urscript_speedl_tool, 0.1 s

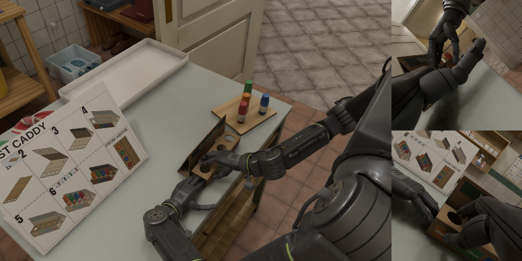R 67 796 582, -40 91 9, -75 -38 55, 47, tips 18 29 105, 18 87 105, 3 90 105, -10 90 102, -23 87 86. L 7 856 534, 28 83 48, -43 56 -71, 32, tips 93 -46 46, 17 -90 104, 3 -93 106, -11 -94 101, -28 -77 91. Base. Camera 838, 1 72 69, 100 -1 0

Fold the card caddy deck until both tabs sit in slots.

speedl(in_tool([0.000, 0.000, 0.000, 0.00, 0.00, 0.00]), a=5) # right
rq_move(159) # right
set_thumb([0.005, 0.035, -0.012]) # right
set_index([0.000, 0.000, 0.000]) # right
set_middle([0.000, 0.000, 0.000]) # right
set_ring([0.000, 0.000, 0.000]) # right
set_little([0.000, 0.000, 0.000]) # right
speedl(in_tool([0.000, 0.000, 0.000, 0.00, 0.00, 0.00]), a=5) # left
rq_move(200) # left
set_thumb([0.000, 0.000, 0.000]) # left
set_index([0.000, 0.000, 0.000]) # left
set_middle([-0.001, -0.021, -0.008]) # left
set_ring([0.000, 0.000, 0.000]) # left
set_little([0.000, 0.000, 0.000]) # left
set_base([0.000, 0.000, 0.00])
